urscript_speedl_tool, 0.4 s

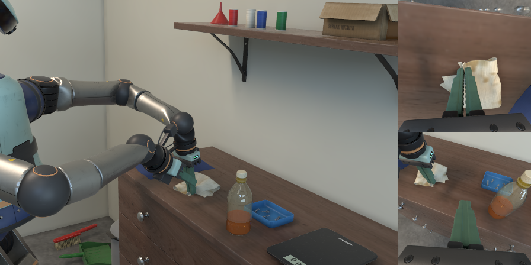R -6 454 1120, 51 58 63, 78 0 -63, 0. L -6 566 1325, 14 98 14, -71 0 71, 3. Camera 581, 1 28 96, 100 -3 0

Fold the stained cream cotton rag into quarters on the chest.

speedl(in_tool([0.000, 0.000, 0.000, 0.00, 0.00, 0.00]), a=5) # right
rq_move(255) # right
speedl(in_tool([-0.033, -0.006, -0.093, 0.00, 0.01, 0.00]), a=5) # left
rq_move(238) # left
